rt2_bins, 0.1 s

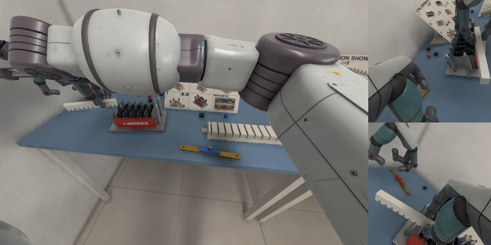R 527 478 170, 18 12 -98, 82 53 21, 9, tips 21 42 153, 30 71 154, 6 71 155. L 530 692 163, 1 0 -100, -91 42 -1, 25, tips 24 -27 133, 25 -90 135, 9 -55 93. Camera 257 31 412, 71 28 -65, 37 -93 0

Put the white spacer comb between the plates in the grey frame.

0 133 123 129 126 132 125 255 128 128 128 128 128 128 128 128 128 128 128 128 128 128 128 201 128 128 128 128 128 128 128 128 128
